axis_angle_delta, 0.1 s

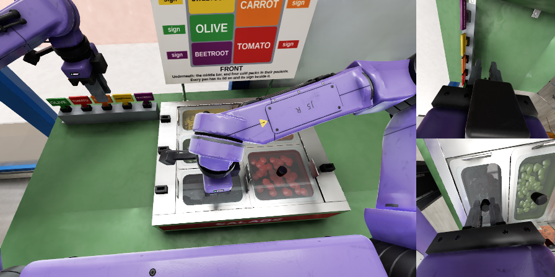R 268 -27 912, 0 2 -100, 100 5 0, 21. L 526 258 972, 1 0 -100, -100 0 -1, 21. Base. Head -4 58. Camera 119 -5 1358, 53 -4 -85, -7 -100 0

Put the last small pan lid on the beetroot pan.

right position: 0.0 -0.1 0.0; gripper: 4.0
left position: 0.0 0.0 0.0
base: 0.0 0.0 0.0
head: 0.0 -0.1
